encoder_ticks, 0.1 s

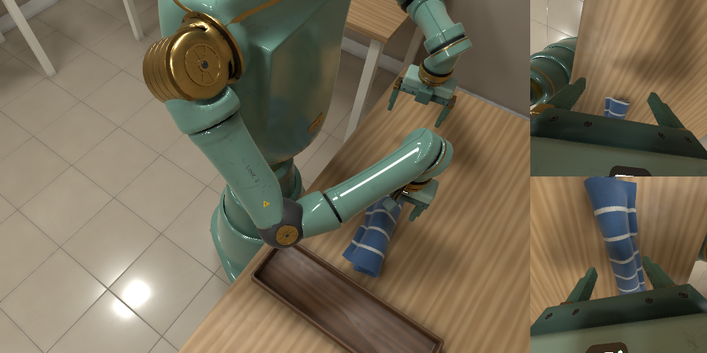R joints 40 8 -57 97 91 -140 17, 382 -20 91, 0 0 -100, -98 -17 0, 80. L joints 26 48 -42 133 105 -136 32, 303 228 131, 0 0 -100, 99 17 0, 110. Torso joints 447. Base. Camera 407 -533 878, -33 43 -84, 80 60 0
2502,2140,1398,3147,3081,458,2238,80,2345,2599,1568,3559,3245,503,2407,110,447,0,0,2048

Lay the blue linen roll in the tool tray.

2481,2131,1397,3126,3025,496,2196,80,2345,2598,1567,3558,3245,503,2407,110,447,0,0,2048
